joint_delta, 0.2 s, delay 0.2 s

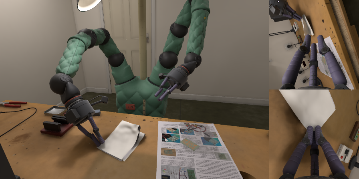R joints -4 28 53 42 28 46 2, 673 17 777, 22 64 -73, 22 70 68, 7. L joints 25 -7 19 137 -85 -35 138, 431 183 849, 65 -54 -53, -64 -2 -77, 18. Torso joints 30. Camera 1033 260 1120, -89 -28 -36, -28 96 -4

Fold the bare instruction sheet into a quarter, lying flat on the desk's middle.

R497490496506493506510502 L500500500500500500500500
